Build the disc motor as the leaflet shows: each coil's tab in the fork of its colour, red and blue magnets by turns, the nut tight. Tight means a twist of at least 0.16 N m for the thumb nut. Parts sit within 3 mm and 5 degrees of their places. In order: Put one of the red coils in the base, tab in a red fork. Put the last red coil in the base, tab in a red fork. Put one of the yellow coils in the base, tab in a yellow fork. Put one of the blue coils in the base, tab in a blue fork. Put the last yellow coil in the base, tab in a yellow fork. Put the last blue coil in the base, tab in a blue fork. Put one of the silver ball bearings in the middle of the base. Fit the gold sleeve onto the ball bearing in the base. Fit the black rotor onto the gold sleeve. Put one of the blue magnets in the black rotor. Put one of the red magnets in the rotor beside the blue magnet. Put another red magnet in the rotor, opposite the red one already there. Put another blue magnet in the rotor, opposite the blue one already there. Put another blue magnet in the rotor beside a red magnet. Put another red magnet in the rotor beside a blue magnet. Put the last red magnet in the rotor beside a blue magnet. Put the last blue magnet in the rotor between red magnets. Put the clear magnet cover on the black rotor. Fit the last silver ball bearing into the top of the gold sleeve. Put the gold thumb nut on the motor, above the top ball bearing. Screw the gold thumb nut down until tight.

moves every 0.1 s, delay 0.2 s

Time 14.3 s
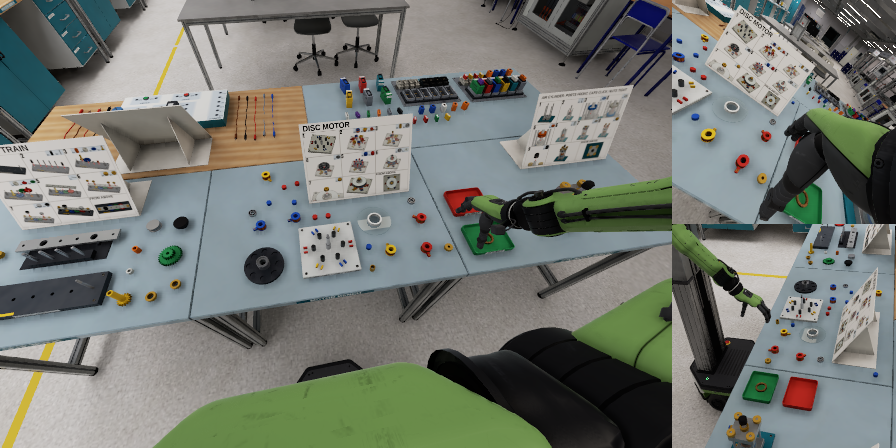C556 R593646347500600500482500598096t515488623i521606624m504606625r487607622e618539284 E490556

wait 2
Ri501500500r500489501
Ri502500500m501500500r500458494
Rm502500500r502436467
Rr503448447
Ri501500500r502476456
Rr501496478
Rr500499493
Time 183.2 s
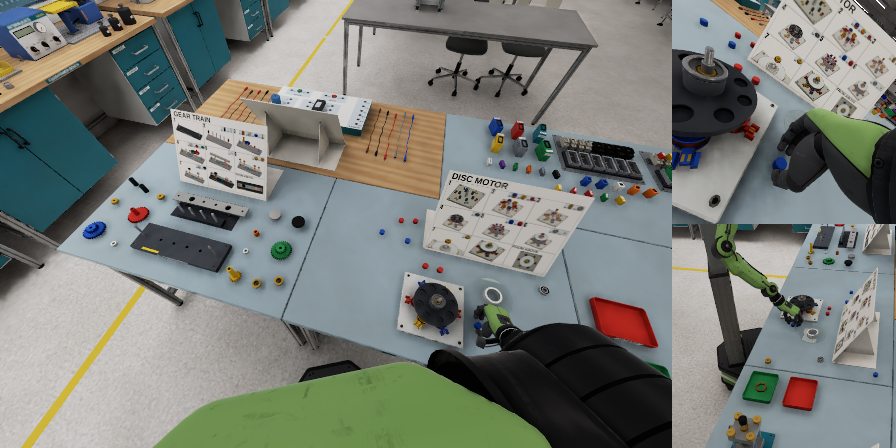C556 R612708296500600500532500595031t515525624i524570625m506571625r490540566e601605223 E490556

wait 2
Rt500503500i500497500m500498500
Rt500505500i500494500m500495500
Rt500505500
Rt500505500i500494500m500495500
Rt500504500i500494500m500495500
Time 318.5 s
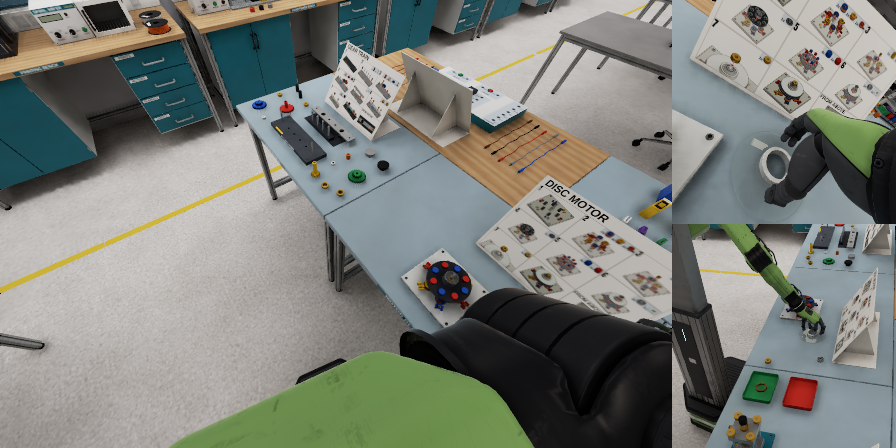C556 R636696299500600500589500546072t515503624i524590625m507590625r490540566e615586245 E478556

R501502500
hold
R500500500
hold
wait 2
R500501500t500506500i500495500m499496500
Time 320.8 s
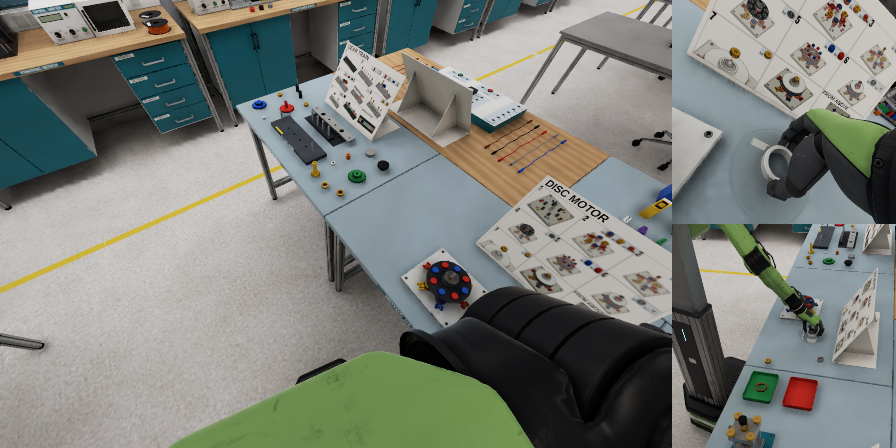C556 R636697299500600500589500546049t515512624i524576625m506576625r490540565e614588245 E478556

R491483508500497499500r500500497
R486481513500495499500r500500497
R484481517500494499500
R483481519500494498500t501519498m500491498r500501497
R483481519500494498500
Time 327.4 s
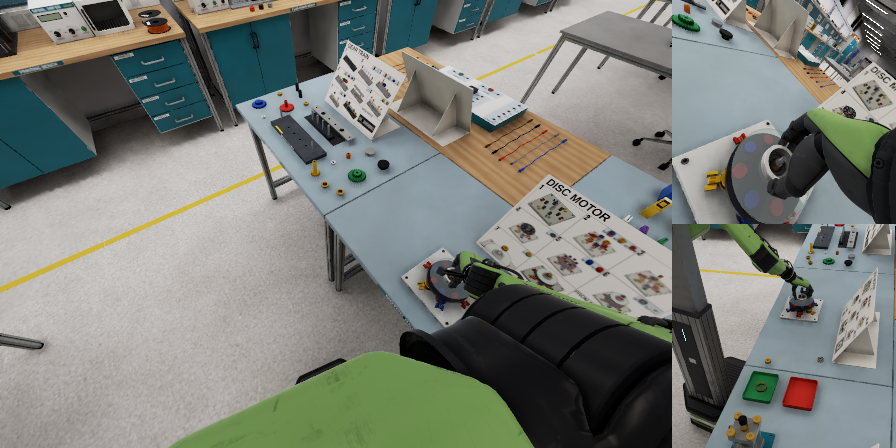C556 R590678325500600500549500587048t515512624i524575625m506575625r490543555e614587254 E478556

R500508500e500508500
R500509500e500509500
hold
hold
hold
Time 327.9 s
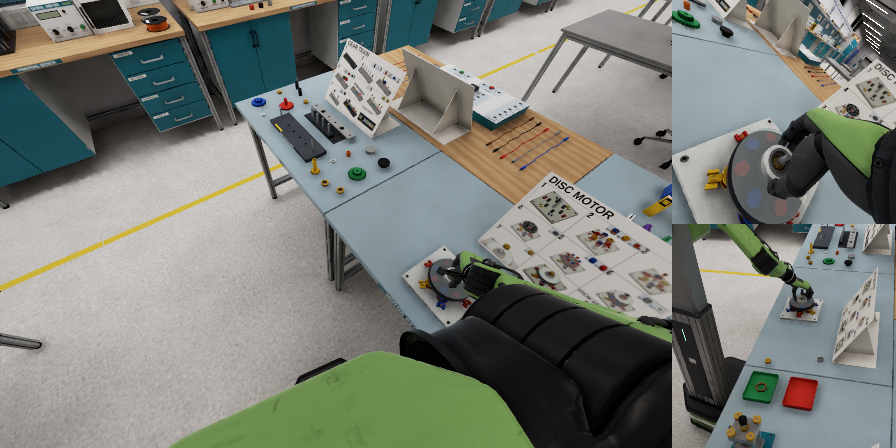C556 R590678326500600500549500587048t515512624i524575625m506575625r490543555e614587254 E478556

hold
Rt501514498i499493499m500494498
Rt500505500i500498500m500498500
Rt500499500i500501500m500501500
Rt500498500i500502500m500502500
Rt500497500i500503500m500503500
Rt500496500i500504500m500504500
Rt500495500i500508500m500508500r500498505
Rt500499500r500497506
Rt500501500i499504500m500507500r500497507
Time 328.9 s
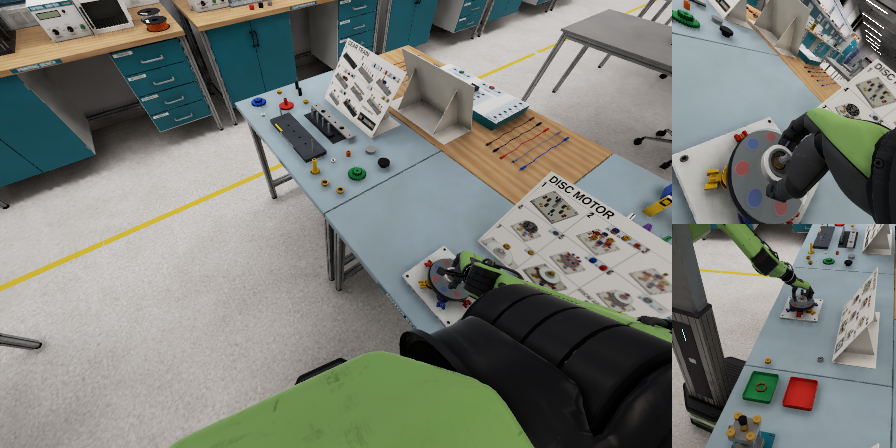C556 R590678326500600500549500587059t515507624i524581625m506581625r490542556e614587254 E478556

Rm500503500r500499506
Rm500501500
Rm500499500r500501503
hold
hold
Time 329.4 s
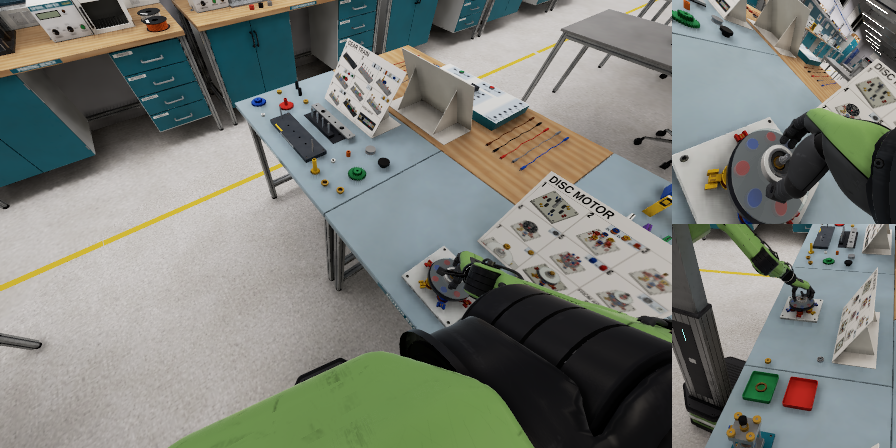C556 R590678326500600500549500587062t515508624i523585625m506586625r490540566e614587254 E478556

R500498500
R500491499e500491500
R500484499e499484499
R499481500e499482499
R499484500e499486499
hold
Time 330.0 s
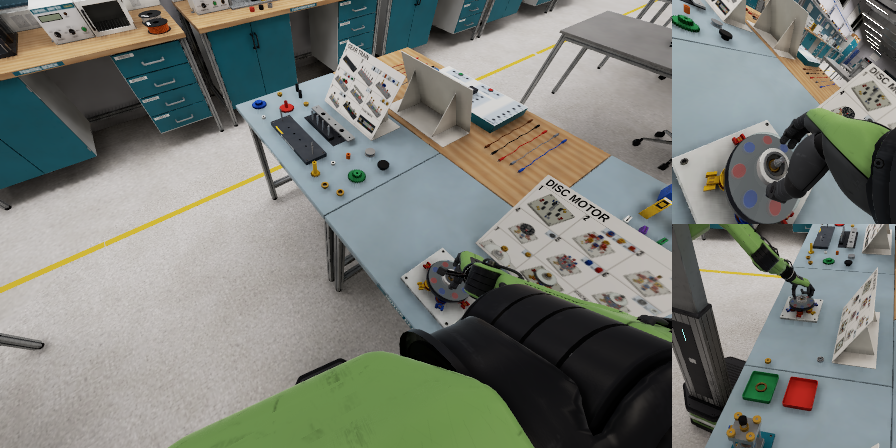C556 R590678325500600500549500587062t515508624i523585625m506586625r490540566e615587254 E478556

R500498500
hold
hold
hold
R503499499
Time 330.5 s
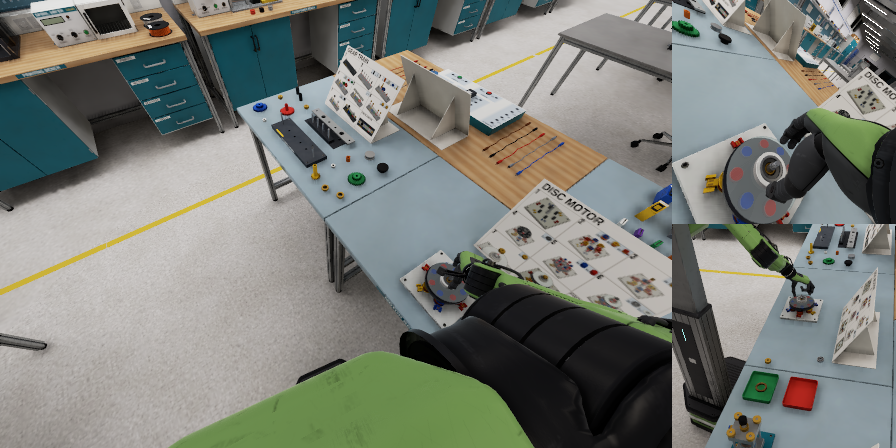C556 R590678325500600500549500587062t515508624i523585625m506586625r490540566e614587254 E478556

R507499497500501500500
R516503493499503500500
R524509490498505500500
R532513488498506500500
R538515486498507500500
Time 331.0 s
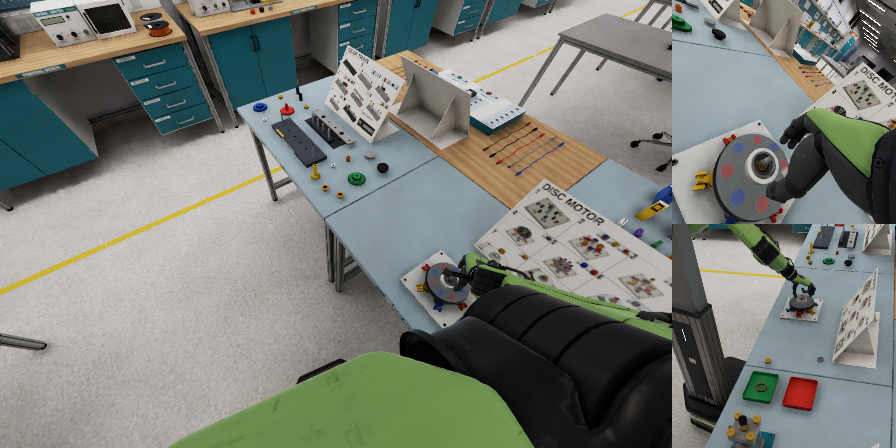C556 R596680323500600498553501585062t515508624i523585625m506586625r490540566e616583255 E478556

R540515485498508500500
R539514484499508499500t500504500i500496500m500496500
R537513481498508499500t500505500i500495500m500495500
R534512478498507500500t500505500i500495500m500495500
R534512475498507500500t500504500i500495500m500495500
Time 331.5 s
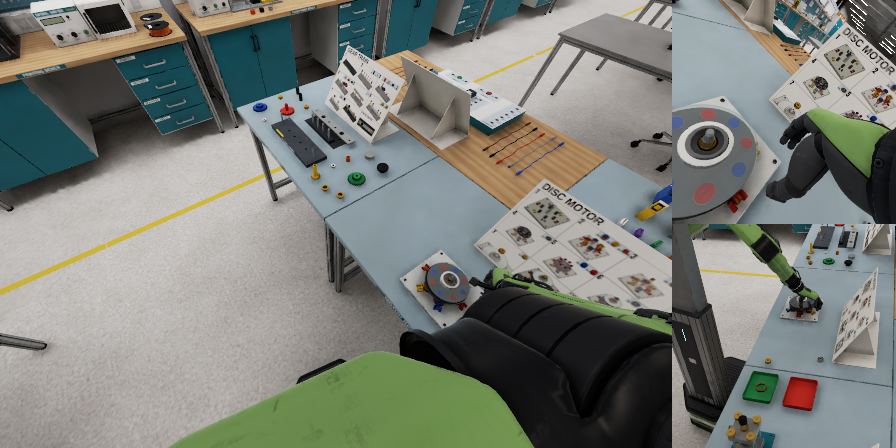C556 R617688314500600495564504576057t515511624i523582625m506583625r490540566e618580253 E478556

R535511473498508500500t500504500i500496500m500495500
R535509473499508500500t500504500
R534508473499508500500m500499500
R532507473499508499500t500508499i500496499m500497499r500500498
R531505473499508499500t500502500i500499500m500499500r500499500
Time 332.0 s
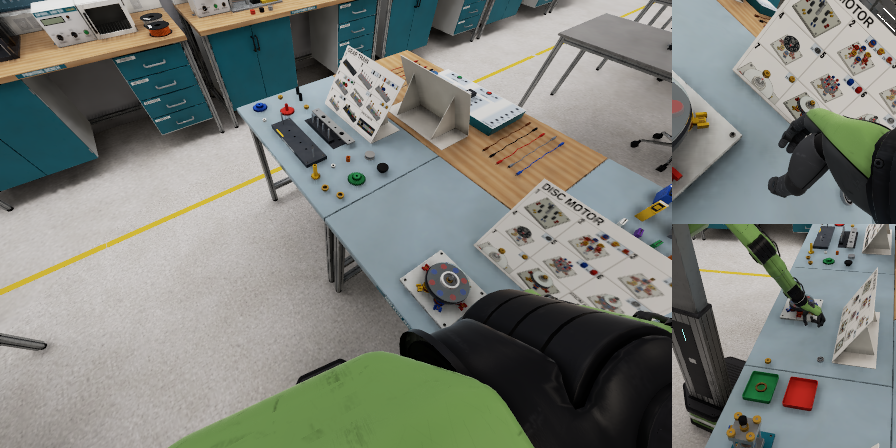C556 R636693300498600493575506566045t515516624i523577625m506576625r490540566e618580249 E478556

R531503473499507499500t500499500m500500501r500500501
R532502474500507499500m500501501r500500501
R533502476501508499500t500498500i500501500m500501500
R533502477501507499500
R532502480502506499500
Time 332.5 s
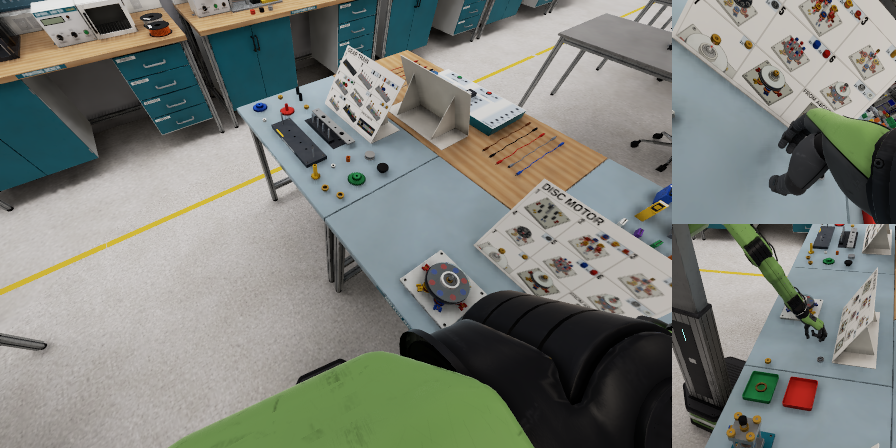C556 R653695286498600492583506555044t515517624i523576625m506576626r490540566e617581244 E478556

R529502484502506499500
R525502488502505498500
R521503490502504498500
R518502492502504499500
R515501493502504499500
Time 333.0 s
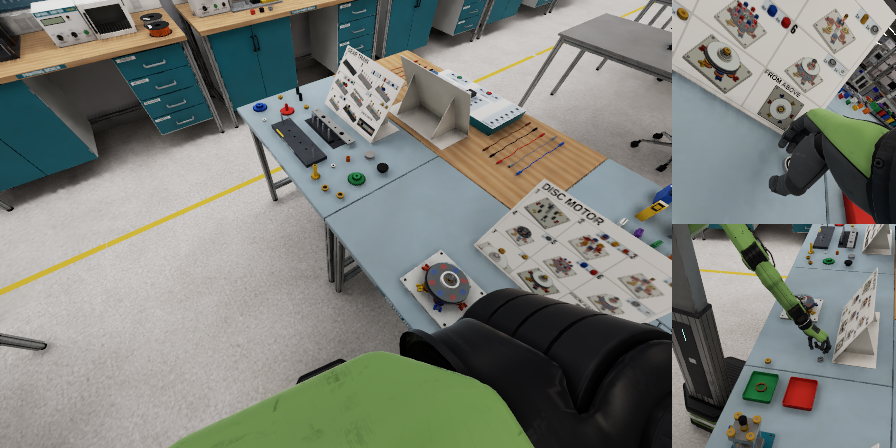C556 R668697277499600496589502546044t515517624i523576625m506576625r490540566e614587243 E478556

R512501494502503499500
R509501495502502500500
R506501496
R503501498501501499500
R502500499
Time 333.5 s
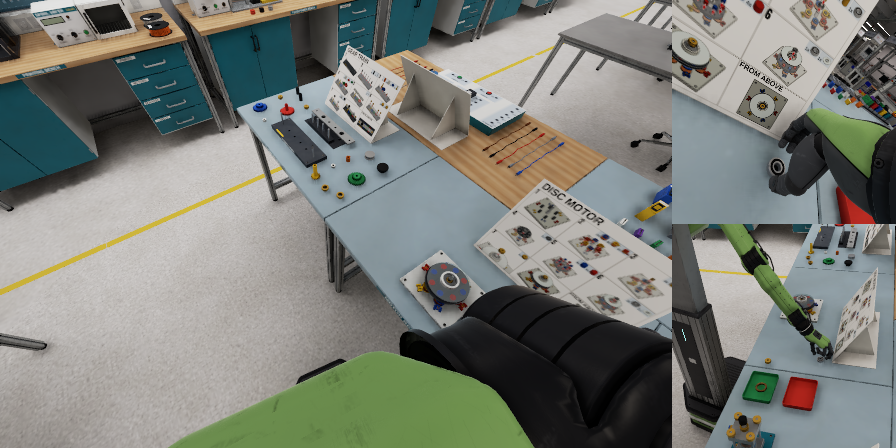C556 R674697274499600500591501542044t515517624i523576625m506576625r490540566e611592244 E478556

hold
R500500500500500500500
hold
hold
R499504500e500504500
R499510500e500510500
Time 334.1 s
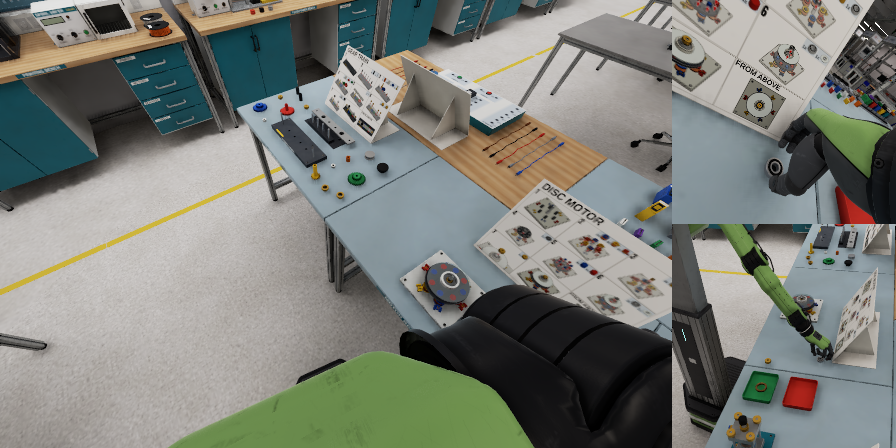C556 R675697274500600500591500542044t515517624i523576625m506576625r490540566e611593244 E478556

R500513500e500513500
R501509500e501509500
Re500503500
R500499500
hold
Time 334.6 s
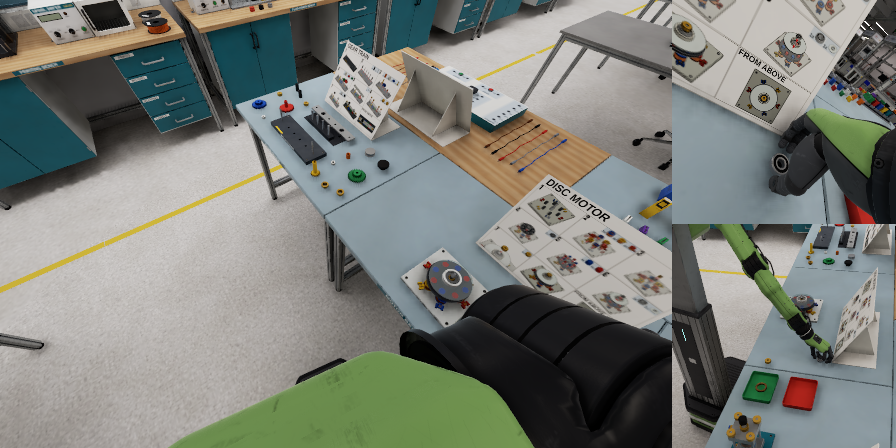C556 R675697274500600500591500542044t515517624i523576625m506576625r490540566e611593244 E478556

hold
hold
Rt500505500i500495500m500495500
hold
Rt500505500m500495500
Rt500504500i500496500m500495500
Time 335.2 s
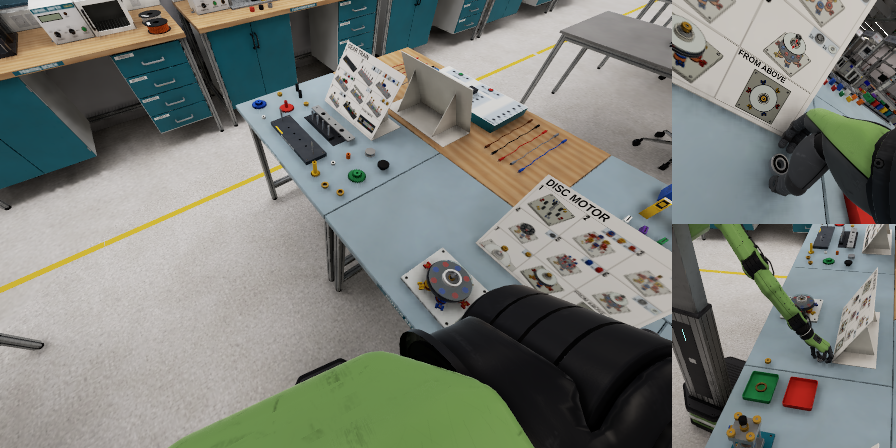C556 R675697274500600500591500542040t515519624i523574625m506574625r490540566e611593244 E478556

Rt500504500i500496500m500495500
Rt500504500i500496500m500495500
Rt500504500i500496500m500495500
Rt500499500i500496500m500499500
Ri500495500
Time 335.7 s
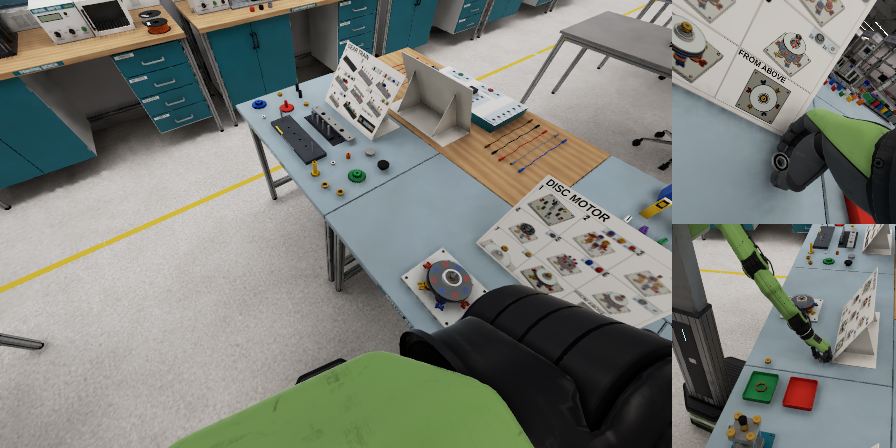C556 R675697274500600500591500542028t515524624i523568625m506567625r490540566e611593244 E478556

Rt500506499i500499500m500497499
Rt501516497i499497499m500493498r500500497
Rt501519495i499496498m500492497
Rt501516496i499494498r500500497
R499499501t501516496i499492498m500491497r500500497
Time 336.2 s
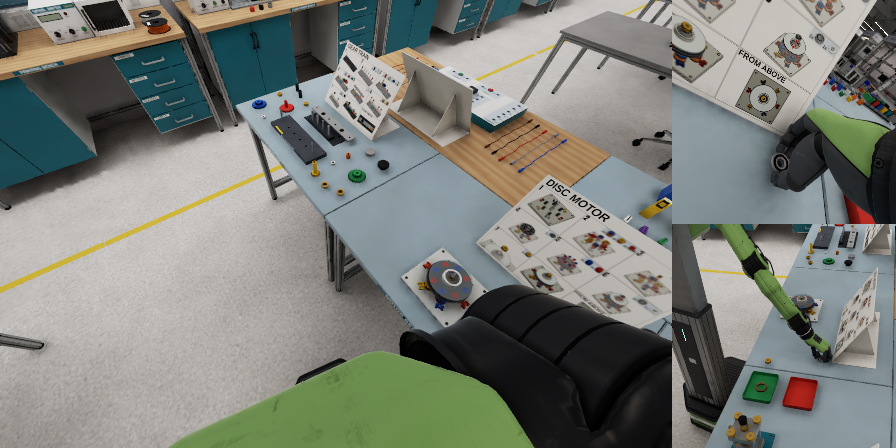C556 R675697274500600500591500542025t515526624i523566625m506566625r490540564e611593244 E478556

R499497501
R497494504t501516496m499490497r500500497
R492492508499500500500t501517495i499492498r500501497
R486492515499498500500
R479491522499496501500t501515495m500493497r500501498
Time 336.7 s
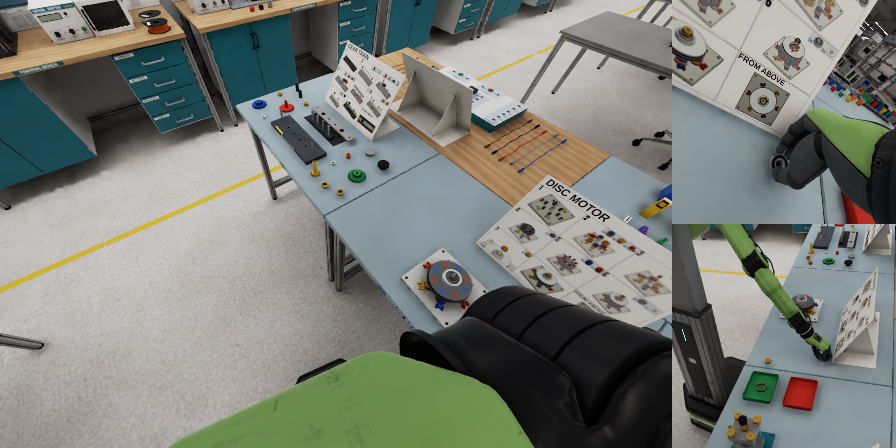C556 R674696275500600499591501541017t515531624i523563625m506563625r490540560e613588243 E478556

R473492527499494501500t502516495m500492497r500501498
R471494526499494501500t502517495i499493498
R471495525499494501500t502517494m500491496r500501498
R470495525499493501500r500501499
R470494524499493501500
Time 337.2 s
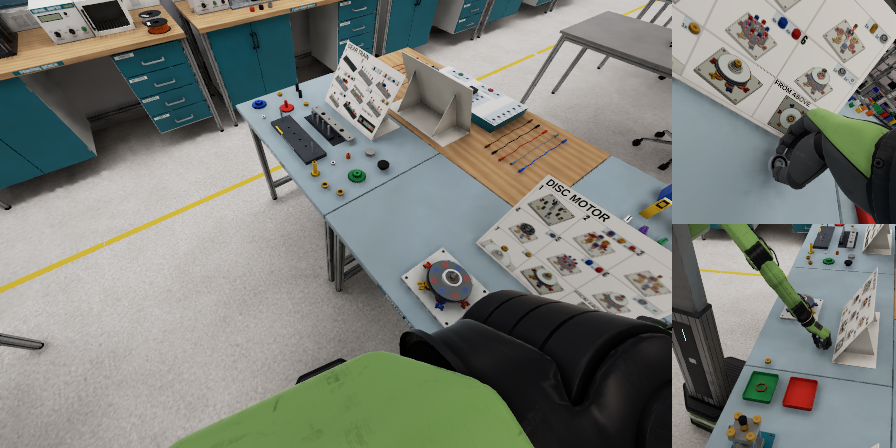C556 R661692288499600497587502549017t515531624i523562625m506563625r490542557e618579247 E478556

R469493524500493500500
R468492524500493500500
R468490524500493500500
R468489523500493500500
R467489523500493499500
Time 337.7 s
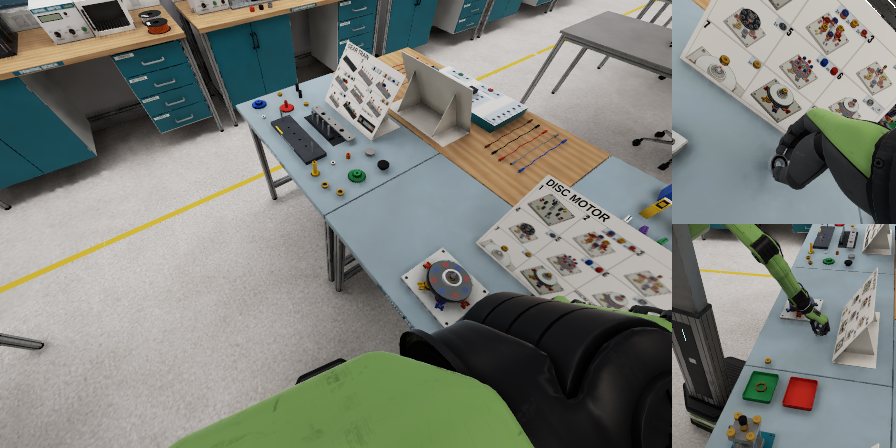C556 R644688301499600496580503560017t515531624i523562625m506563625r490543556e620574254 E478556

R468489522500492499500
R469488522500492499500
R470487521500492498500
R469485520500492497500
R467484519501492497500
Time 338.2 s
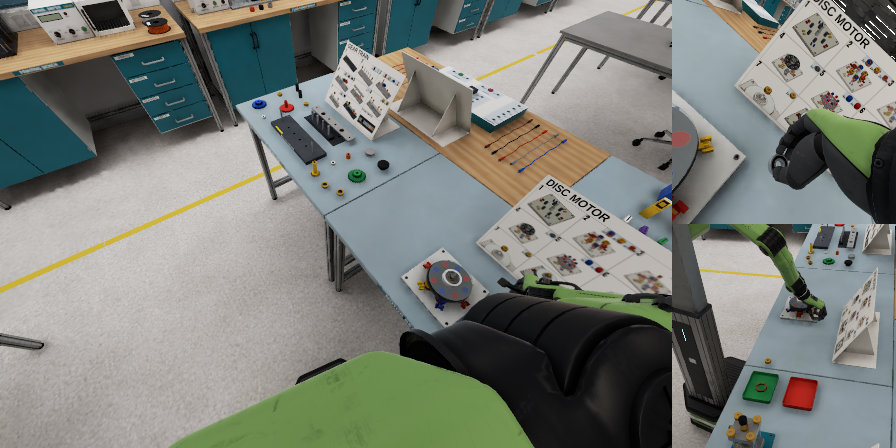C556 R627682313502600496571501571017t515531624i523562625m506563625r490543556e621569262 E478556

R465484518501492498500
R466485516501492498500
R468485513500491499500
R470487510500492500500
R472490507500493501500
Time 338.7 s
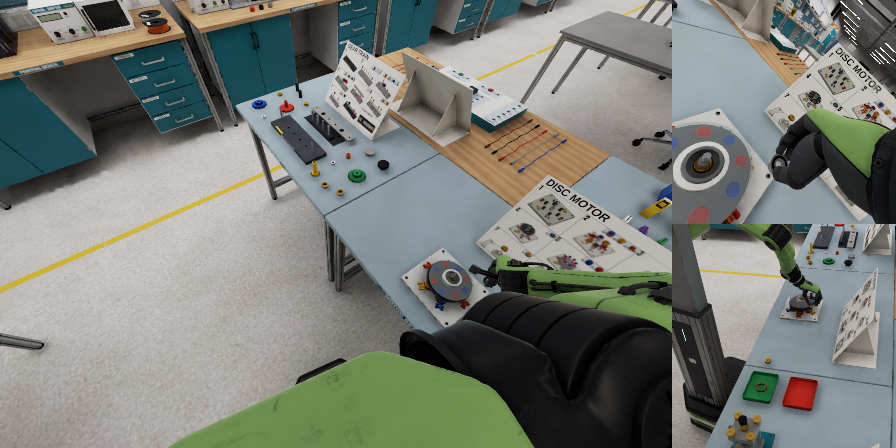C556 R610674322508600498559497580017t515531624i523562625m506563625r490543556e620567268 E478556

R475493504500494502500
R479496503500495503500
R482498502500496503500
R484499501500496503500
R487501501500497503500
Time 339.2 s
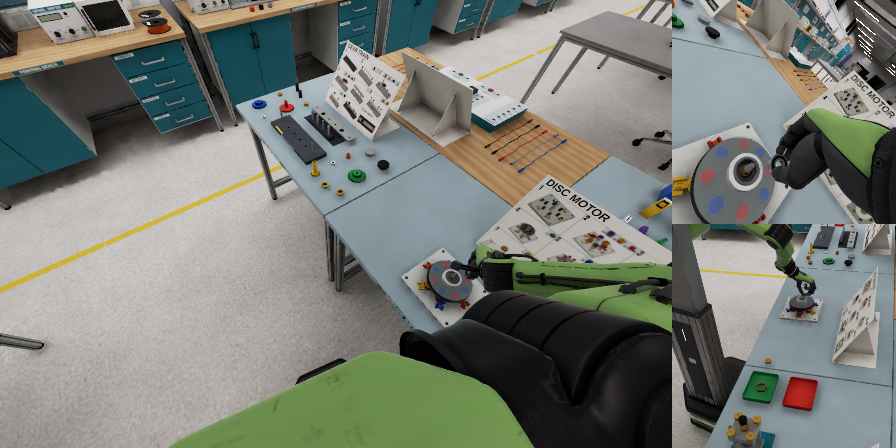C556 R596669325505600499549499587017t515531624i523562625m506563625r490543556e620568268 E478556

R489502501501498503500
R491503501501498502500
R494504500500498502500
R496504500
R499503500
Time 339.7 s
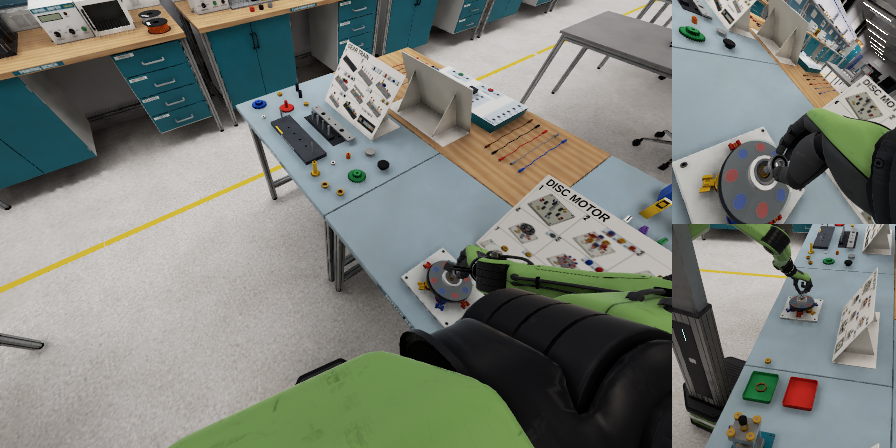C556 R590670326501600499545500589017t515531624i523562625m506563625r490543556e620572265 E478556

R500502501500500500500
hold
hold
hold
hold
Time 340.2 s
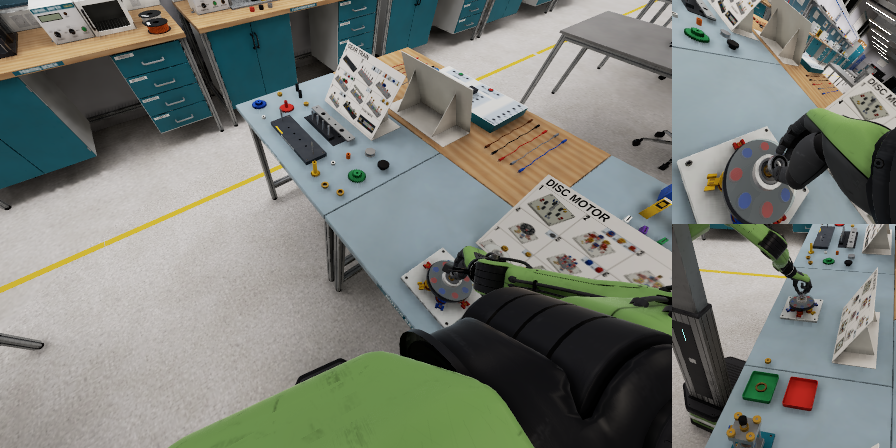C556 R589672326500600500544500590017t515531624i523562625m506563625r490543556e619575262 E478556

hold
R499500500500499500500
hold
R500501500
R500502500
R500502500
R500502500
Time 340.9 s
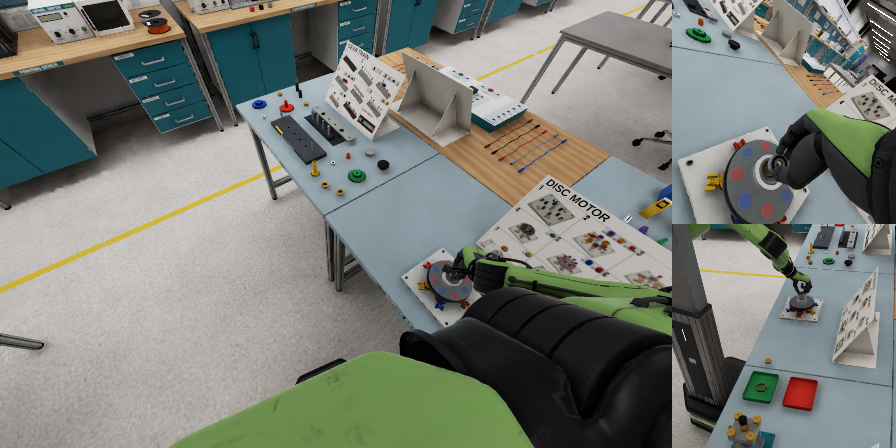C556 R589672326500600500544501590017t515531624i523562625m506563625r490543556e619575262 E478556

hold
R500501501
hold
hold
hold
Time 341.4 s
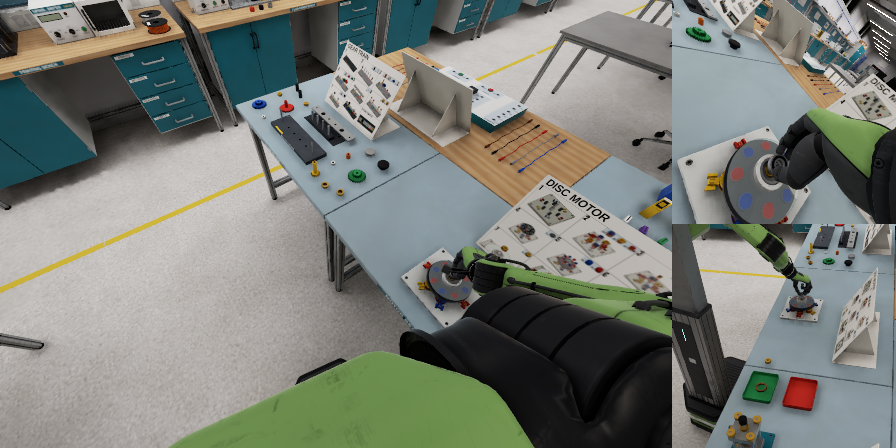C556 R589673326500600500543500590017t515531624i523562625m506563625r490543556e618578260 E478556

R500501500
R500506500e500506500
R500511500e501510501
R500510500e501509502
hold
hold
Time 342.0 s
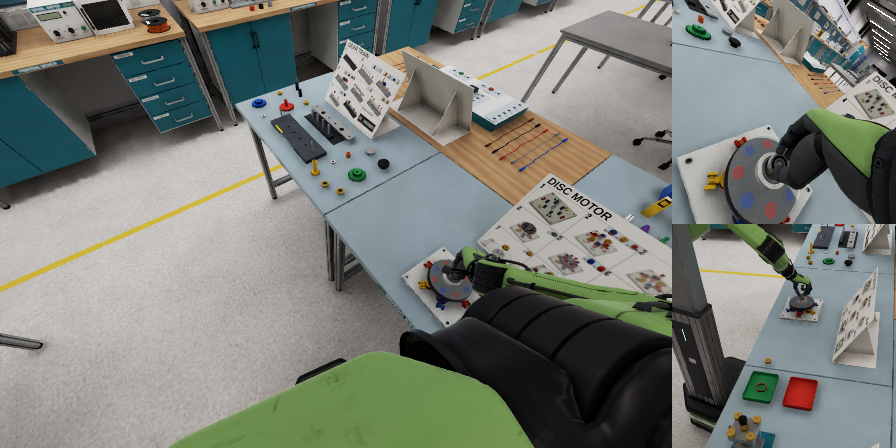C556 R589673326499600500544500590017t514530624i523562624m506562624r490543556e619578261 E478556

hold
hold
hold
R501499502500499500500
R501500502
R501501502
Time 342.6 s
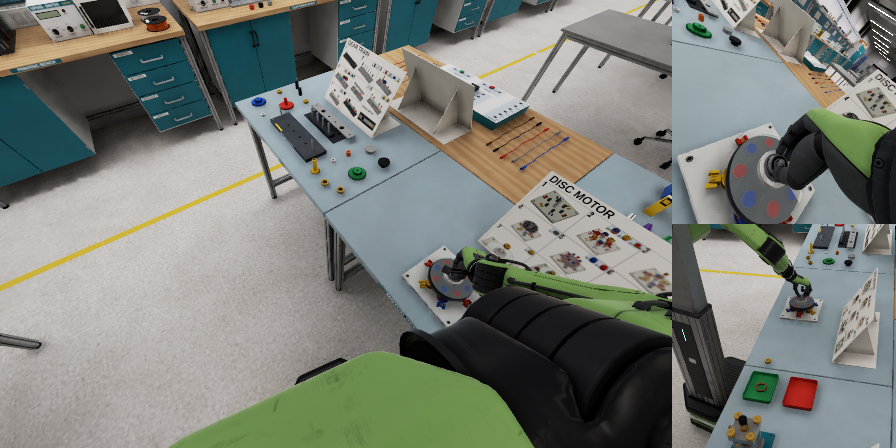C556 R589673326499600500543500590017t515530624i523562624m506562624r490543556e619577261 E478556

R501501501
hold
hold
Rm500494497
Rt501512496i500499499m500498498r500499502
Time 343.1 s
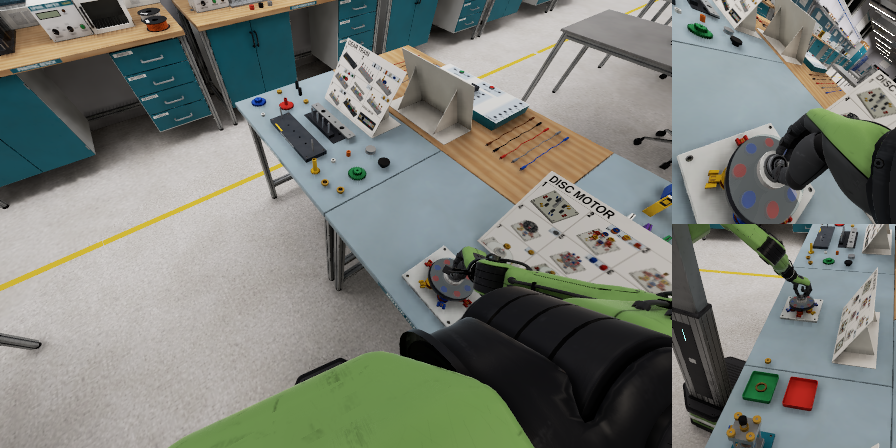C556 R590673326499600500543501590017t515529624i523561624m506561624r490543556e619577261 E478556

Rt500500499i500507500m500507500r500498506
Rt500491500i501512501m500513501r500498506
Rt500488501i500512501m500513502r500499506
Rr500499505
Rt500496501
R499500500
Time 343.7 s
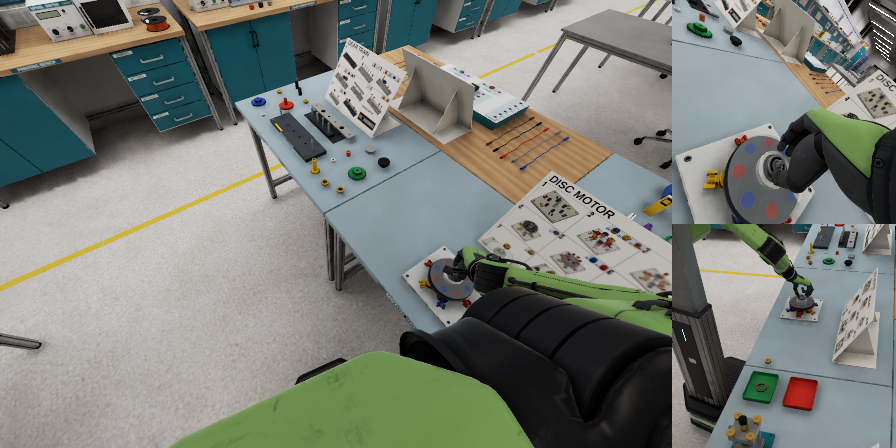C556 R590673326500600500543501590037t515521624i524573625m506573625r490541563e618577260 E478556

hold
hold
hold
R499498500
R499496500500501500500
R499496499
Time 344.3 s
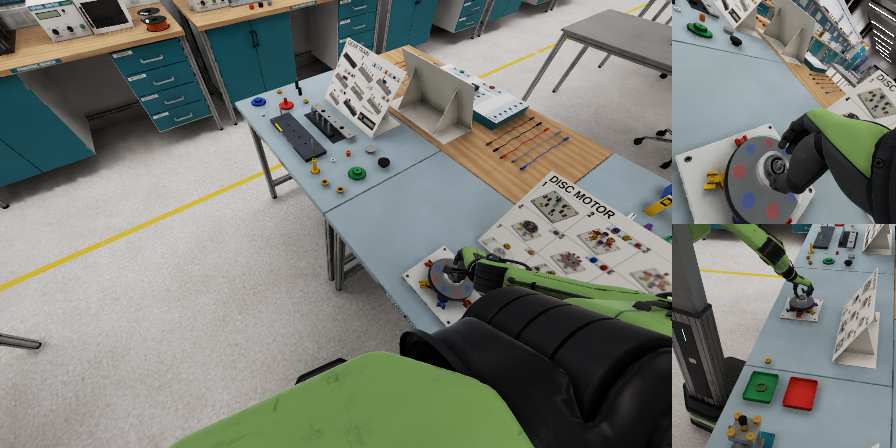C556 R590673326499600500543500590040t515519625i523575625m506575625r490540566e618577261 E478556

R499497498500502499500
R499498497500503500500
R498498497500502500500
hold
hold
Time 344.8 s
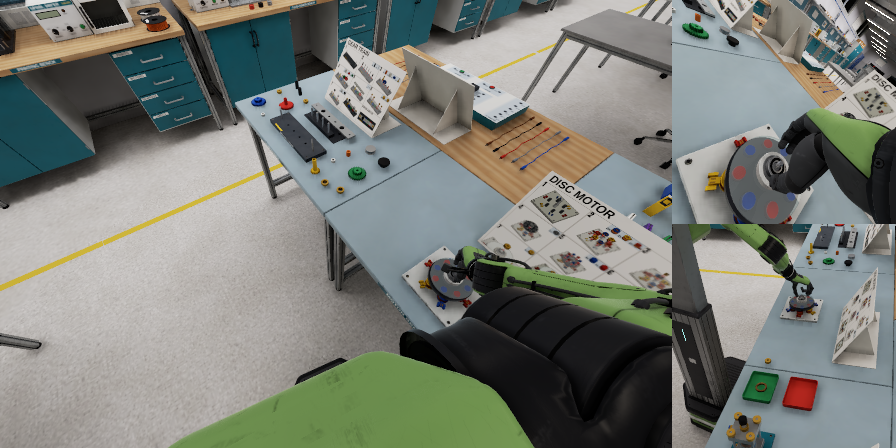C556 R589672326500600500546500589040t515519625i523575625m506575625r490540566e619576261 E478556

hold
Rt500510500i500492500m500492500
Rt500514500i500489500m500488500
Rt500513500i500489500m500488500
Rt500505500i500493500m500495500
Rt500504500i500496500m500495500
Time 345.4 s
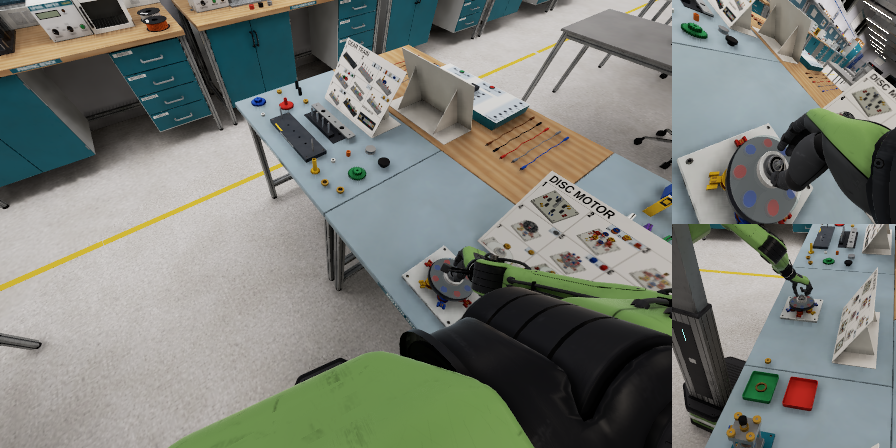C556 R589671325500600500546500589027t515526625i523568625m506568625r490540566e619576261 E478556

Rt500501499i501500500m500499500
Rt501507498i500498499m500496499r500500499
Rt500501500i500498500m500498500r500500501
Rt500504499m500498499r500501500
Rt500508497i499496499m500496498r500501498
Rt500499500i500499500m500500501r500501500
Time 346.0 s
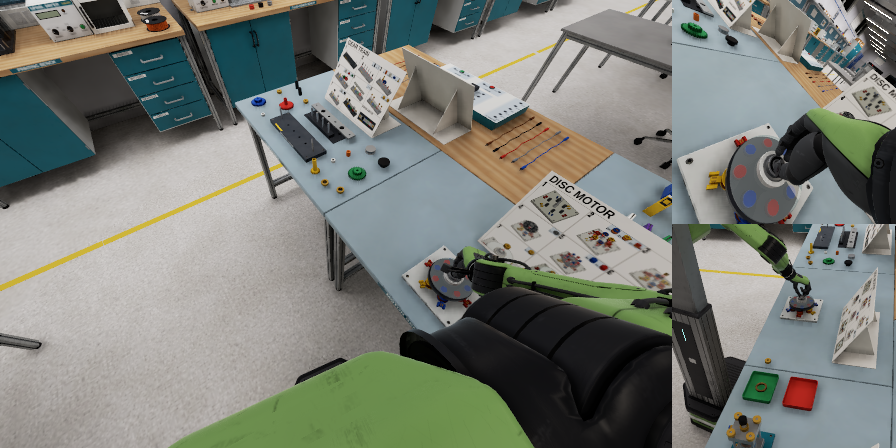C556 R589671325500600500546500589009t515536624i524560625m506559625r490540566e619576261 E478556

Rm500501501r500500501
Rt499496501
R500501500
R500504500t500499500e500505499
R500506500e500506500
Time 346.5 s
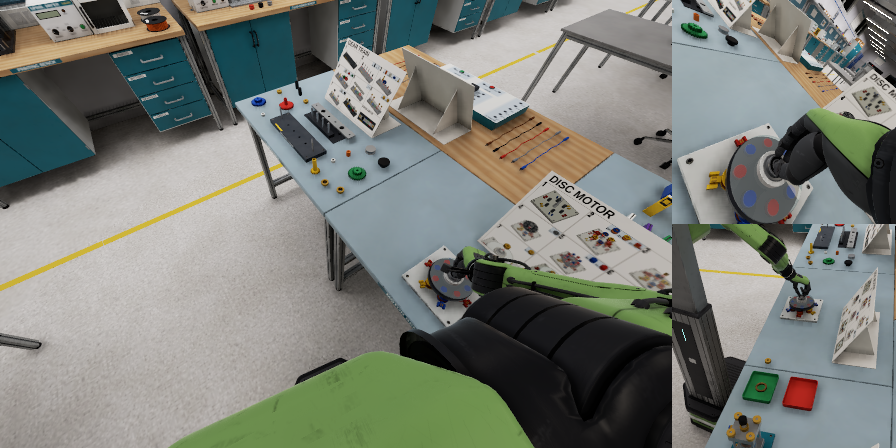C556 R589671325500600500546500589009t515535624i524559625m506559625r490541566e619576261 E478556

Rt500501500e500503501
hold
hold
hold
R499501500
